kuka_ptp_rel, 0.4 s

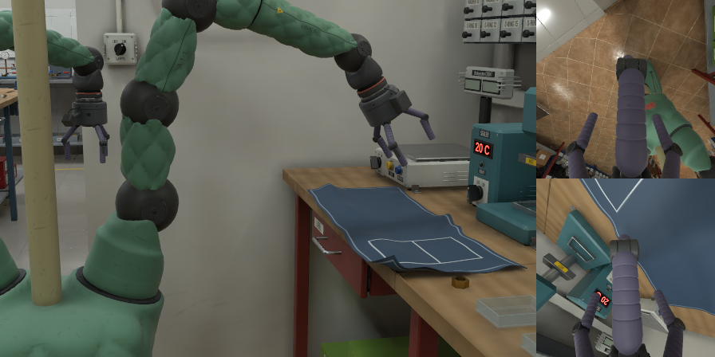R joints 77 -17 9 99 -20 40 117, 90 -725 1041, -4 -52 -85, 5 85 -53, 102. L joints -33 27 11 82 -18 73 40, 493 -49 974, 0 0 -100, 0 -100 0, 102. Torso joints 62. Camera -1183 -184 1269, 96 -18 -21, -18 -98 1

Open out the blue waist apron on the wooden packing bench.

R: PTP_REL {A1 -7.40, A2 3.55, A3 -0.14, A4 -4.48, A5 -5.59, A6 3.07, A7 6.34}
L: PTP_REL {A1 0.00, A2 -0.11, A3 0.02, A4 0.10, A5 0.00, A6 -0.04, A7 0.01}
